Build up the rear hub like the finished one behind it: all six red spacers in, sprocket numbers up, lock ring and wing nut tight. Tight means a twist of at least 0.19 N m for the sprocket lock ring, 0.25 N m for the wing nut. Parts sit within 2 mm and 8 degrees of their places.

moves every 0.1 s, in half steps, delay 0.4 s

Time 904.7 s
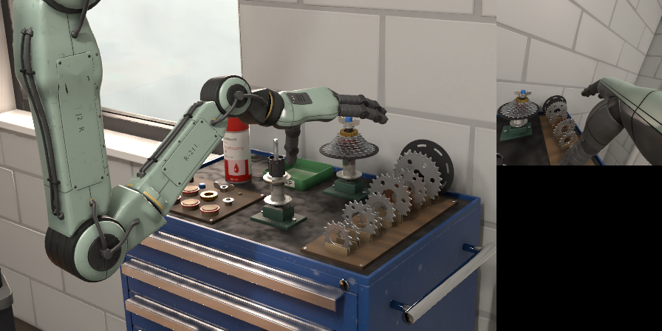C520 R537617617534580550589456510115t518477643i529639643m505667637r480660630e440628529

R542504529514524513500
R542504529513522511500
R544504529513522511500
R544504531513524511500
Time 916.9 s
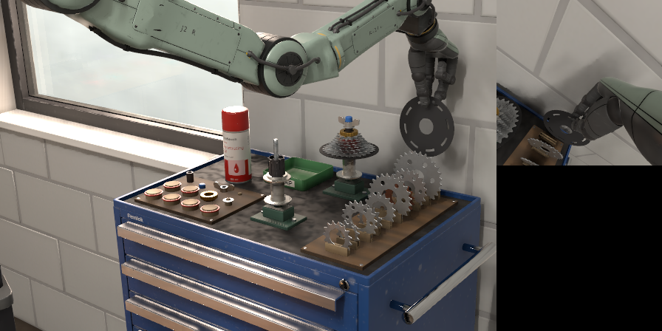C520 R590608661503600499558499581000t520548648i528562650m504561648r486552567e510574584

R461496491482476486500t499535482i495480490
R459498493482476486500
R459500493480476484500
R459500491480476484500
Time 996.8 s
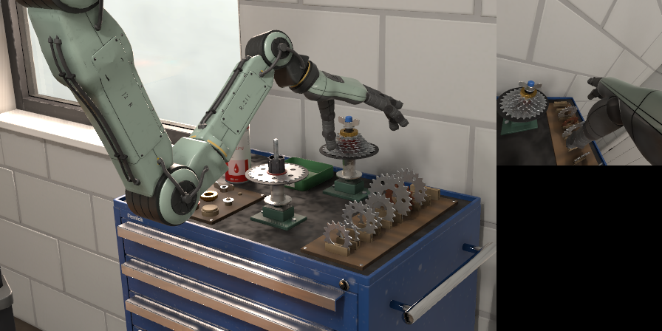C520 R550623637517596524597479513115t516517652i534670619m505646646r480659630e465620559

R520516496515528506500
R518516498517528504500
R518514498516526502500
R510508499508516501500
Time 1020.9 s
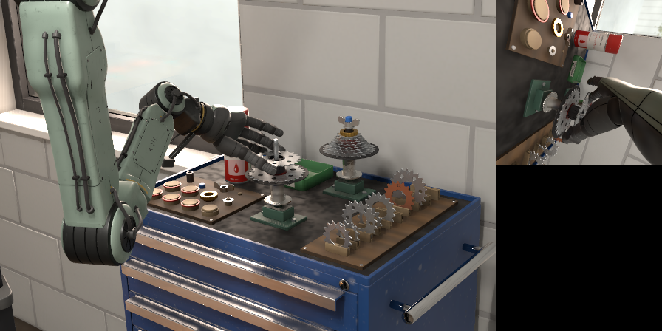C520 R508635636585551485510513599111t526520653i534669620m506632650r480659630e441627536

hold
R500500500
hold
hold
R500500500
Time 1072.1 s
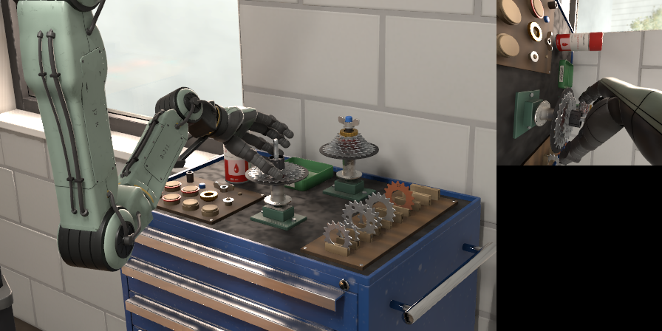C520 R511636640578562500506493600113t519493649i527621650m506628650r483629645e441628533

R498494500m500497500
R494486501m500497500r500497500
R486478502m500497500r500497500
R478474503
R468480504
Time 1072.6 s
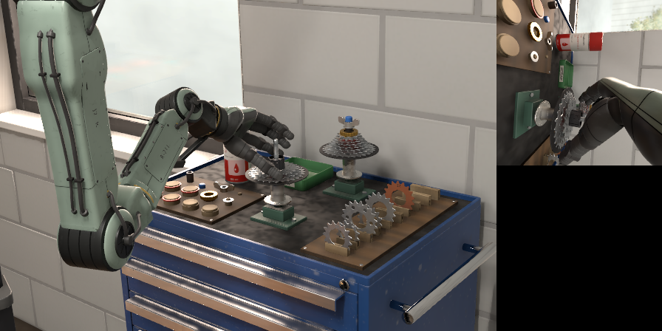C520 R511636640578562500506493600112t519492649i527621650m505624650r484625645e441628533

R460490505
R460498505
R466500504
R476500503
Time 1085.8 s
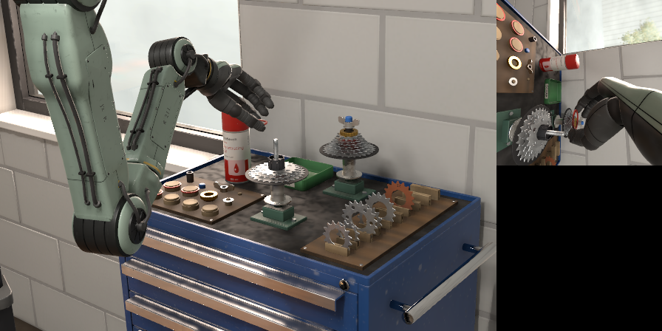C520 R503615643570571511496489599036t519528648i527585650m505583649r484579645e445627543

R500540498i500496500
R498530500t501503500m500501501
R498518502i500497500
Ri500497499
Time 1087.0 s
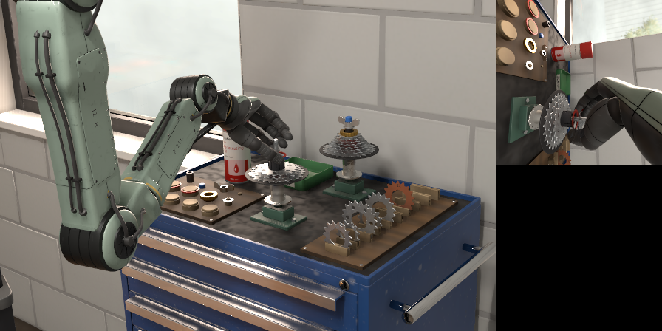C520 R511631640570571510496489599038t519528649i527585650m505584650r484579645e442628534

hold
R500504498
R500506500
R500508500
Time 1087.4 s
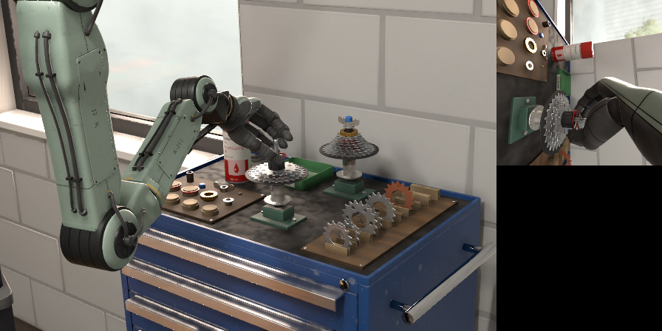C520 R511632640570571510496489599038t519528649i527585650m505584650r484579645e442628534

R500506500
R500506500
R500504500
R500504500
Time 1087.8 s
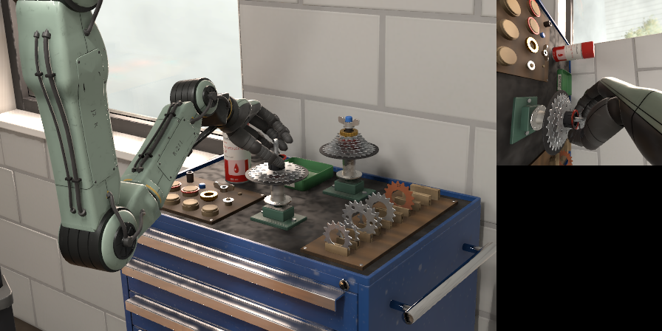C520 R511633640570571510496489599038t519528649i527585650m505584650r484579645e442628533

R500504500
hold
R500502500
hold
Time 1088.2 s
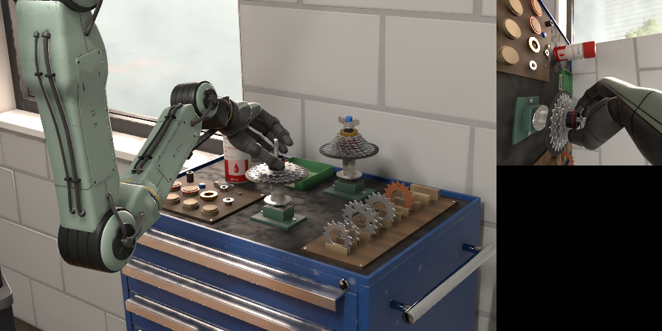C520 R511635640570571510496489599038t519528649i527585650m505584650r484579645e441628532

hold
hold
Rt500502500i500498500
Rt501500500i500499500
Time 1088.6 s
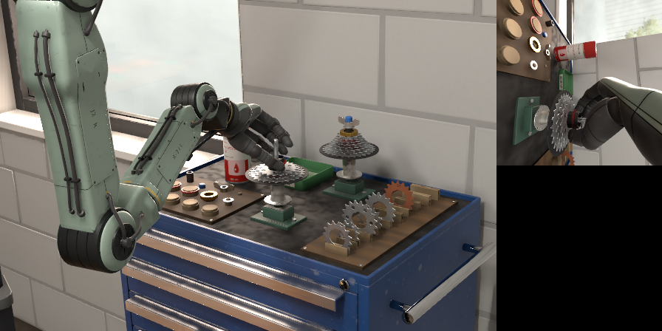C520 R511635640570571510496489599038t519528649i527585650m505584650r484579645e441628532

Rt500499500i500501500m500501500r500501500
hold
Rt500499500i500501500m500502500r500502500
Rt500499500i500502500m500502500r500502500
Rt500495500i500505500m500505500r500505500
Rt500492500i500508500m500508500r500512500
Rt500492500i500507500m500508500r500514500
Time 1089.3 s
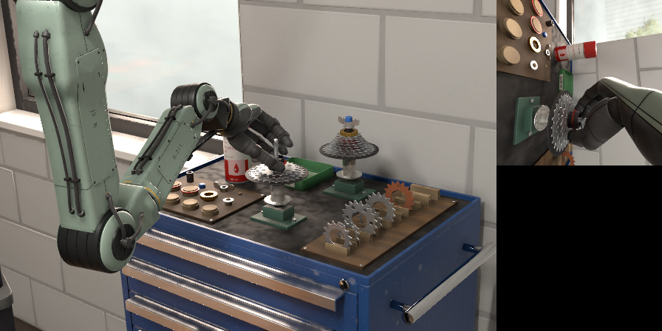C520 R511635640570571510496489599040t519526649i527586650m505585650r484580645e441628532

hold
hold
hold
Rt501499500
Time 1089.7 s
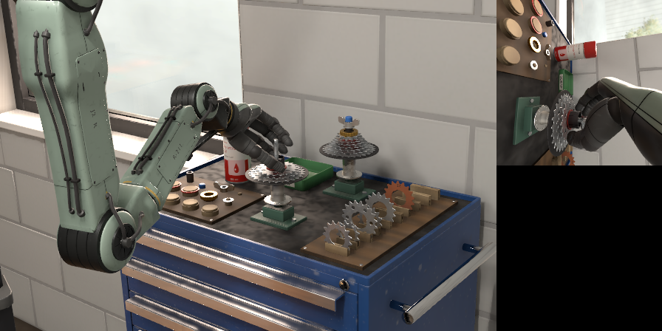C520 R511635640570571510496489599050t519522649i527591650m505591650r484586646e441628532

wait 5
R500494500
R500486500
R500474500
R500464500
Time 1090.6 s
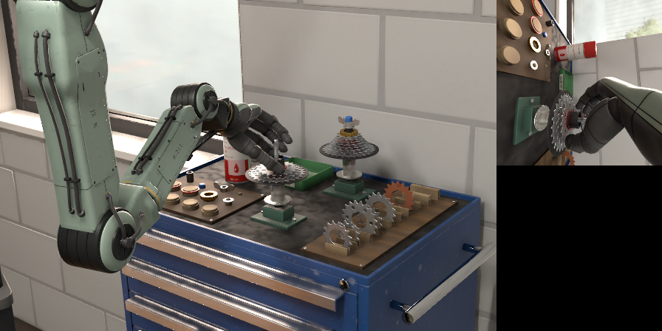C520 R511635640570571510496489599060t520517649i527595650m505596650r484596645e441628532

R500460500
R498460500
R498466500
R500474500
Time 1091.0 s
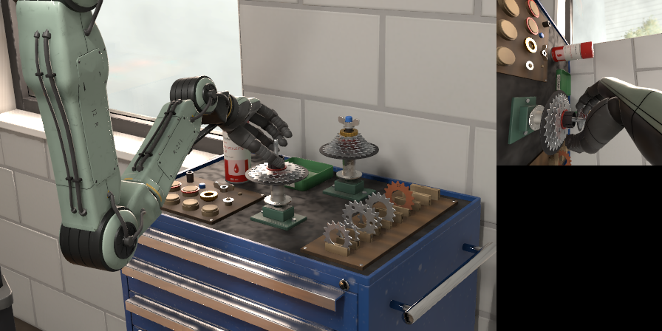C520 R511631640570571511496489599060t520517649i527595650m505596650r484596645e442628533

R502484500
hold
hold
hold
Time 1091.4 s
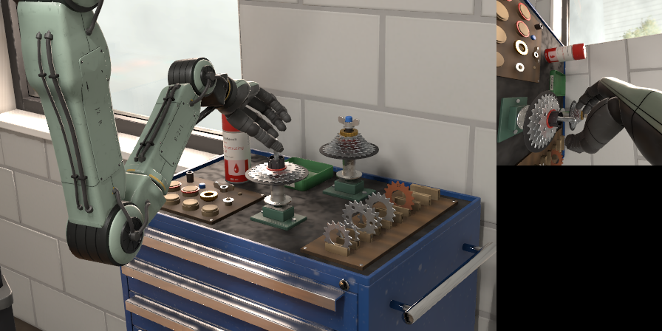C520 R510622640570571511496489599060t520517649i527595650m505596650r484596645e444627538

Ri500515500m500515501r500517500
Ri499509501m501517501
Ri499507501m501517501r499517499
Ri500504501m500517499r498517497
Ri500506500m500517498r498517497
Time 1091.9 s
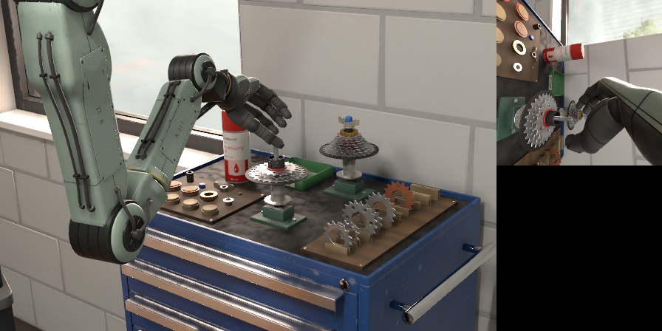C520 R511621640570571510496489599060t520517649i527595650m505596650r484596645e444627538

Ri500507500m500517497r499516496
Ri500506500m500517496r499516494
Ri500506499m500517495r499515494
Ri500507499m500516494r499511496
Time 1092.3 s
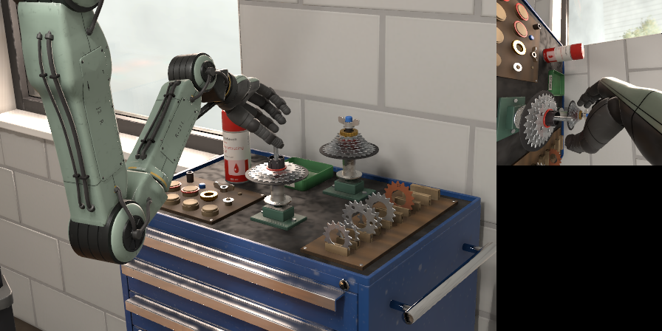C520 R511621640570571510496489599078t520516649i527608651m506618651r483619645e444627538

Ri500507499m500512496r500507497
Ri500506498m500508497r500506498
Ri501505498m500506498r500505498
Rm500506498r499505498
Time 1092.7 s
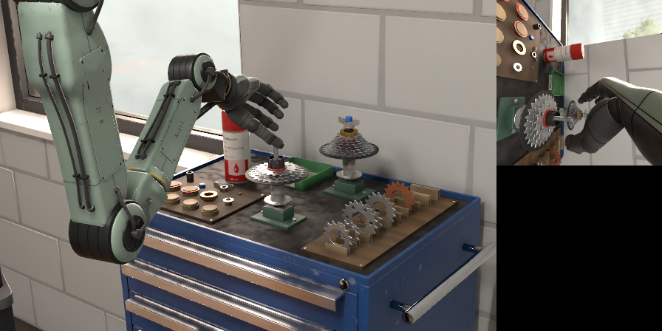C520 R511621640570571510496489599095t520516649i527617651m505644646r481644637e444627538

R504498498502504504500i500501500m500505498r500504498
R507494495505508507500i500499501m500504499
R511492495505514511500i499500500
R513490492508518513500i500501500
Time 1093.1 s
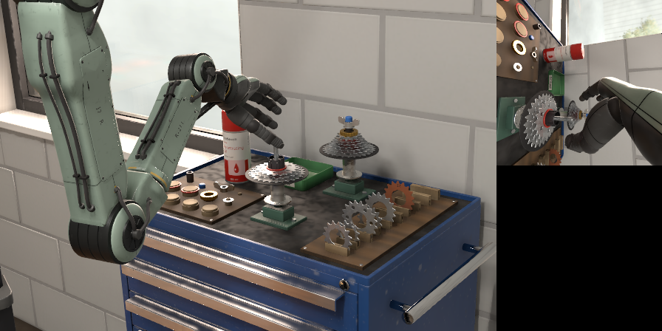C520 R511621640570571510496489599106t520516649i527626649m505656641r481652634e444627538

R515490490510522515500
R519488488510524517500
R519486488510524517500
R519486488510526517500
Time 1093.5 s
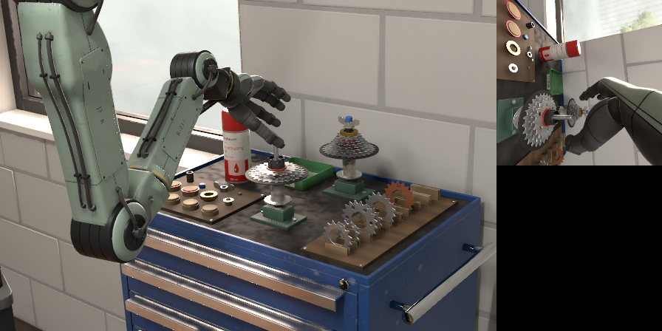C520 R512620639567574508503486599108t520516649i527625649m505661640r481655633e445627540

R521488488510526517500
R521490488510524517500
R520494486510524515500
R520496486512526515500
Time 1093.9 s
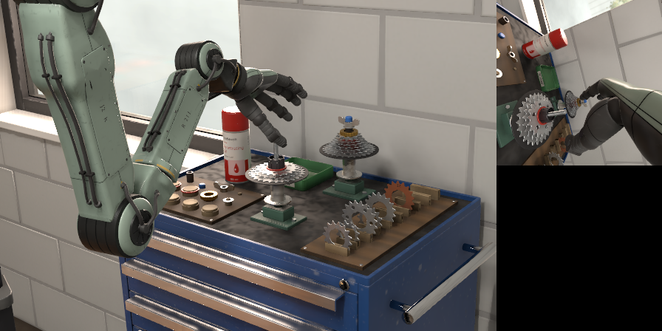C520 R516618636557582503525479595109t520516649i527627648m505661640r481655633e448626544

R520496484512526515500
R522496483512526513500
R522500483512526513500
R522502483514526513500
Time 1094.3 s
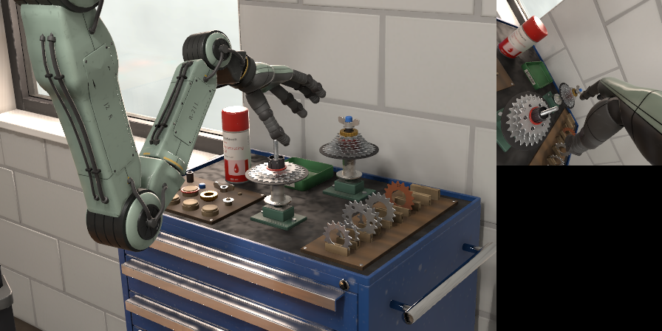C520 R520616633546589501546476586109t520516649i527627648m505661640r481655633e450625547

R522502481513526511500
R520504482511526511500
R520506482513526511500
R522506481513526511500
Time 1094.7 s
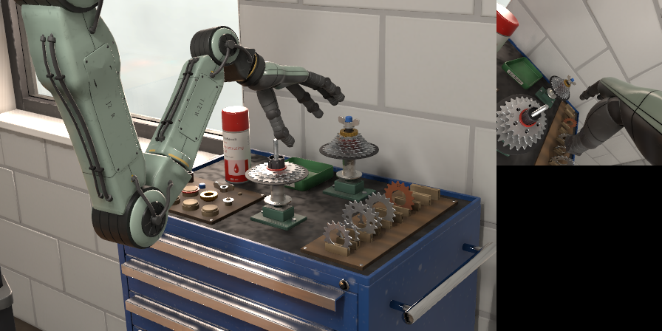C520 R524616630537593501562474574109t520516649i527627648m505661640r481655633e452625548

R522508481513528511500
R522510483513528509500
R522512483515526506500
R520512484515526506500
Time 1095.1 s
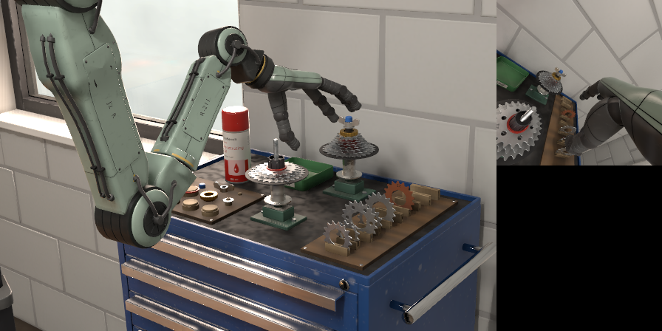C520 R528617626530595505578473556109t520516649i527627648m505661640r481655633e453625548

R518514486515528506500
R520516486515528506500
R518516484515526506500
R518516484515526506500
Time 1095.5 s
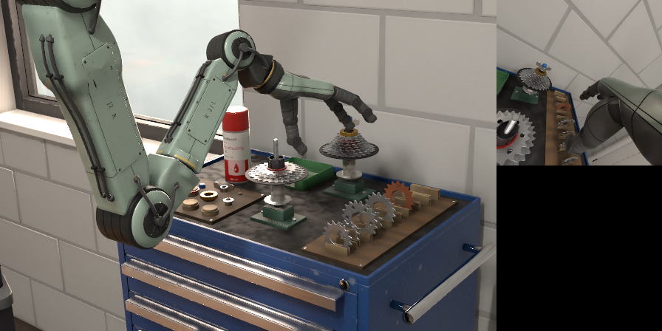C520 R533619622524597510590474535109t520516649i527627648m505661640r481655633e453625547

R516518484515528504500
R514518484515528504500
R513518486514528502500
R513518488514528502500
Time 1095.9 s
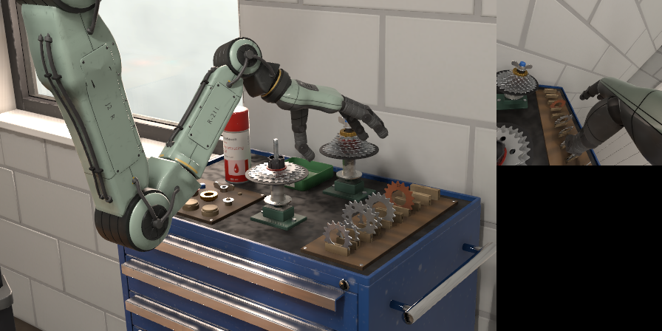C520 R537623619522596517596476512109t520516649i527627648m505661640r481655633e453625546

R513518488514526502500
R511518489516526500500
R509518489516528500500
R507518491516528500500
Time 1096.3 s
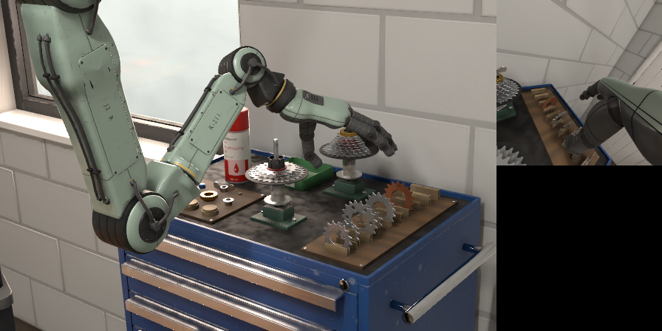C520 R541626615523594523597479488109t520516649i527627648m505661640r481655633e453626545

R507518491516528500500
R507520491514528500500
R507524491514528500500
R505528493516526498500
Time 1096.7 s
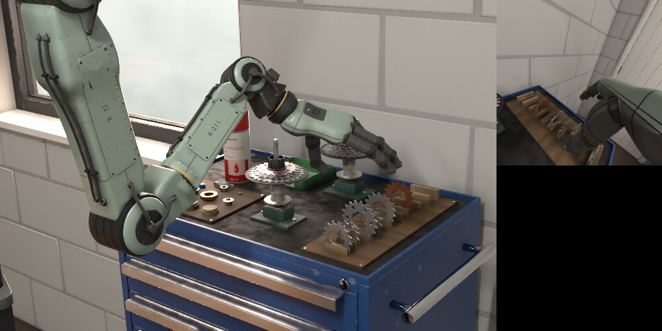C520 R544630613528591530592483466109t520516649i527627648m505661640r481655633e452626543

R505540493514524498500
R503548494512522499500
R504546496508514499500
R502542498
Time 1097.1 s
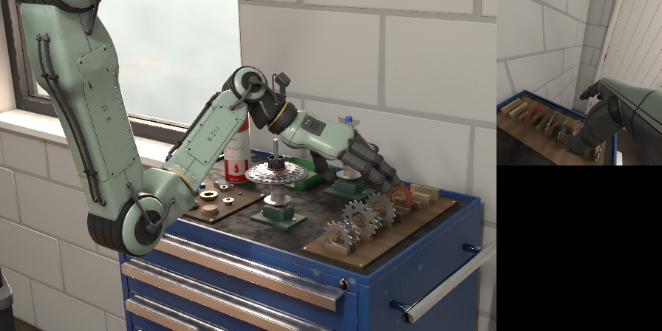C520 R546636611536587534581489442109t520516649i527627648m505661640r481655633e451626543

R502532498
R500524498
hold
hold
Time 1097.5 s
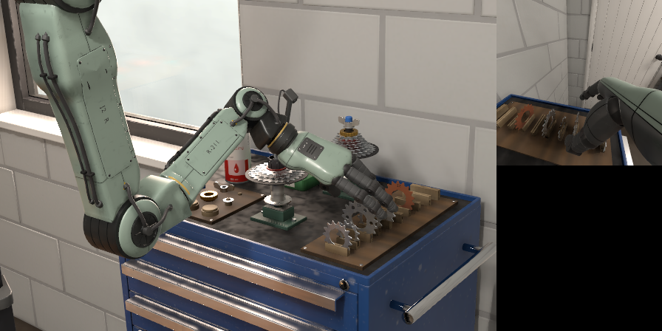C520 R547645610542583536572493431109t520516649i527627648m505661640r481655633e449626541

R500500500
hold
hold
R500504502
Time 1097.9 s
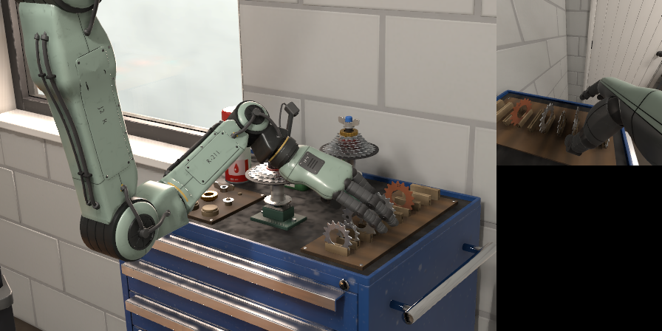C520 R547650610542583536572493431109t520516649i527627648m505661640r481655633e449627541

R500508502
R500510502
R500510500
R500512500
R500512500
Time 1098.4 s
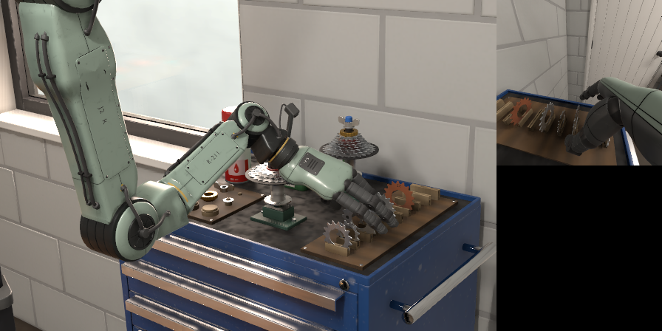C520 R547651610542584536572493431109t520516649i527627648m505661640r481655633e449627541

R500510500
R500510500
R500512500
R502510500
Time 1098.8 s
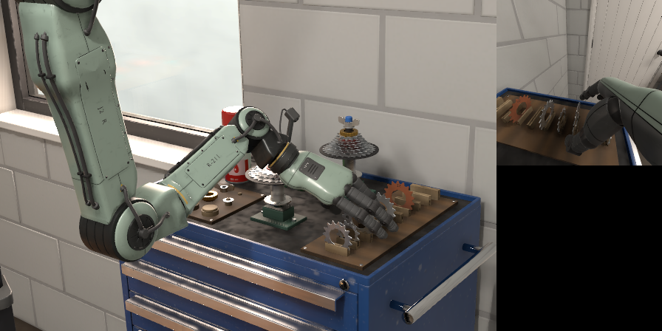C520 R547653610542584536572493431109t520516649i527627648m505661640r481655633e448627540

R504508498
R505508495
R505506495
R504502498
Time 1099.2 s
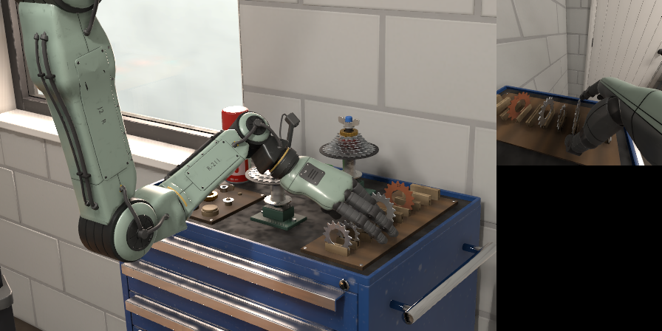C520 R547656610542584536572493431109t520516649i527627648m505661640r481655633e448627540

hold
R502498500
hold
hold
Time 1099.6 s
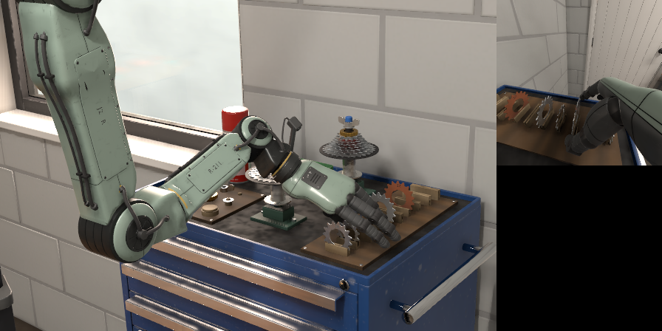C520 R548657609542584536573493431109t520516649i527627648m505661640r481655633e448627540

hold
Ri500498500
Ri500496501
Ri500494501
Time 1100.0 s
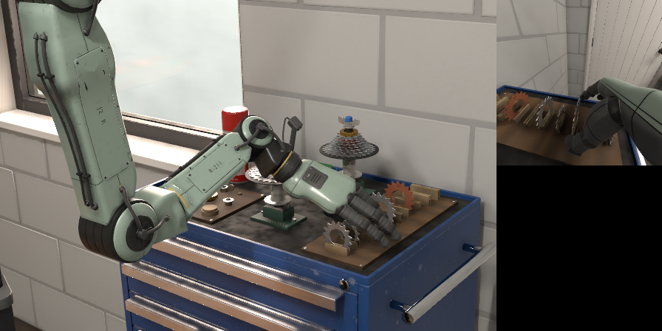C520 R548657609542584536572493431109t520516649i527626648m505661640r481655633e448627540

Ri500492502
Ri500493501
Ri500494501
Ri500495500
Ri500495500
Ri500495500
Ri500495500
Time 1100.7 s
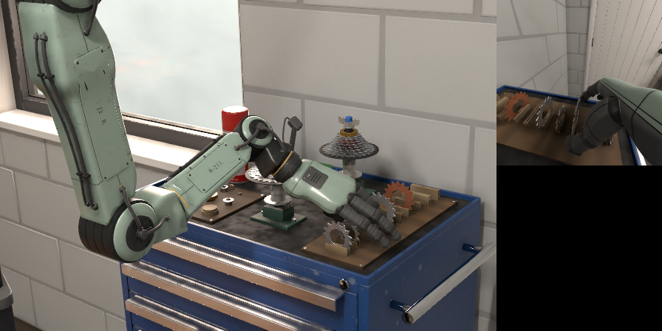C520 R548657609542584536572493431105t520516649i527617650m505661640r481655633e448627540

Ri500494500
Ri500494500
Ri500494500
R502498498i500494500
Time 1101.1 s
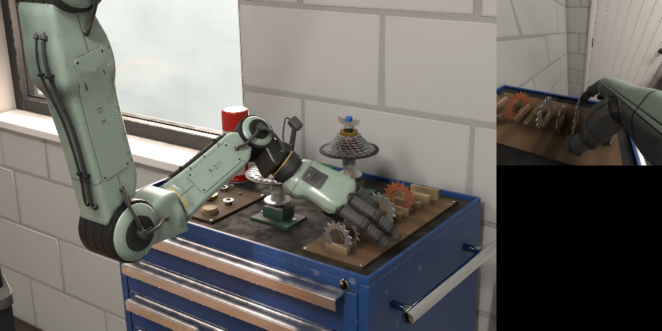C520 R548657609542584536572493431102t520515649i527611650m505661640r481655633e448627540

R502494498i500493499
R502492498i499493499
R502490500
R502490500
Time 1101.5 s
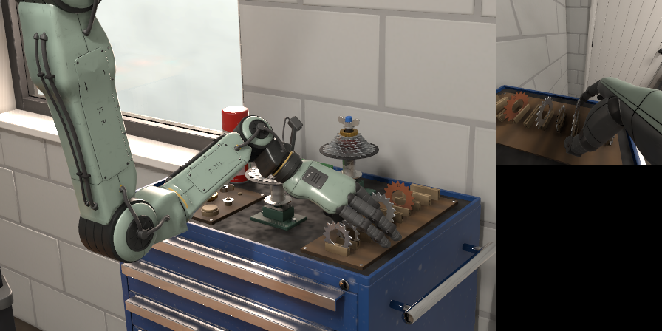C520 R548657609542584536572493431102t519513649i527608650m505661640r481655633e448627540

R502492500
R502494500
R500492498
R500490498
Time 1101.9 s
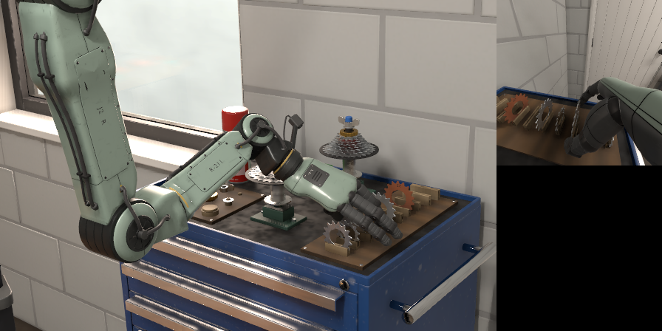C520 R549655609542583536573493431103t519511649i527605649m505661640r481655633e449627540

R500492500
hold
hold
hold
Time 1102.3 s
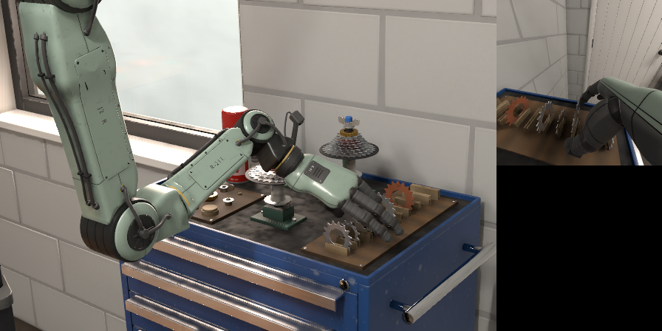C520 R549653609542584536573493431103t519511649i527605649m505661640r481655633e449627540

R500488500
R500474500
R500462500498498500500
R498456502496496500500
